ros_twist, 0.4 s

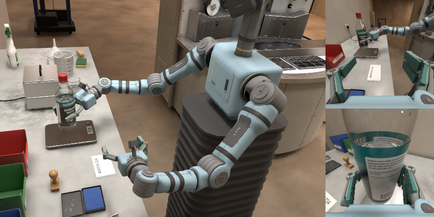R 670 -239 147, 84 48 -26, 50 -87 -1, 71. L 493 94 214, 7 -98 -18, -100 -7 0, 112. Camera 676 873 870, -32 -79 -53, -94 32 9

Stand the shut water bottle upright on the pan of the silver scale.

right_twist: {linear: {x: 0.022, y: -0.054, z: -0.071}, angular: {x: 0.02, y: -0.02, z: -0.15}}
right_gripper: {position: 0.066}
left_twist: {linear: {x: 0.000, y: 0.000, z: 0.000}, angular: {x: 0.00, y: 0.00, z: 0.00}}
left_gripper: {position: 0.112}
